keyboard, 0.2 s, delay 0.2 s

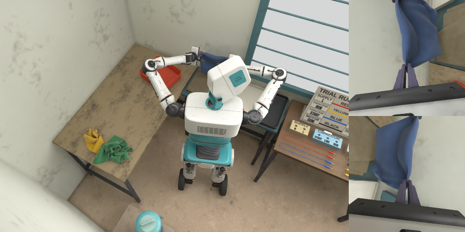R 354 1474 1380, 13 57 81, 17 -82 54, 7. L 140 1476 1452, 39 57 72, -18 82 -55, 7. Base. Camera 2596, -4 85 52, 100 4 0

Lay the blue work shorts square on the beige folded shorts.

R> a1 f4 w8 i1 e3 x2 L> d1 f5 w20 i1 e3 x2
